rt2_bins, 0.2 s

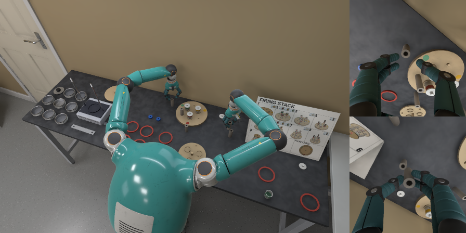R 512 -265 132, 0 0 -100, -68 74 0, 14, tips 0 -15 145, 12 16 147, -12 15 147. L 633 157 96, -1 0 -100, 50 -87 -1, 36, tips 0 27 146, 12 -26 146, -12 -26 147. Base. Camera -323 -292 1200, 57 26 -78, 37 -93 -5

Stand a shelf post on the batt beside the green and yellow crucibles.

0 138 163 128 129 127 147 255 128 128 128 128 128 128 128 128 128 132 133 122 128 126 128 183 128 128 128 128 128 128 128 128 128 128 128 128
